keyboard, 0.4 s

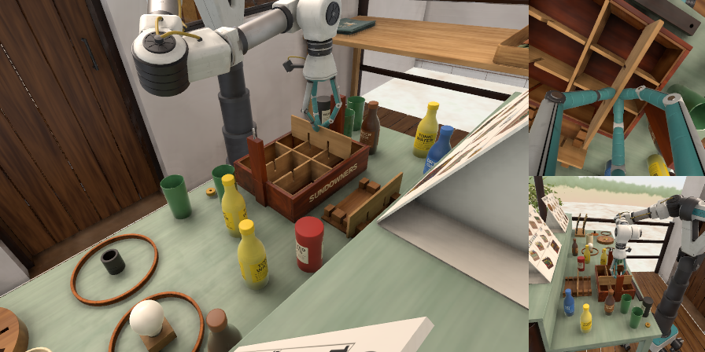R 114 432 784, 0 100 0, 76 -1 65, 0, tips 0 -8 198, 4 5 198, -3 5 198. Base. Camera 566, -6 60 80, 100 9 0

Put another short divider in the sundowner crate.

> f11 w1 z52
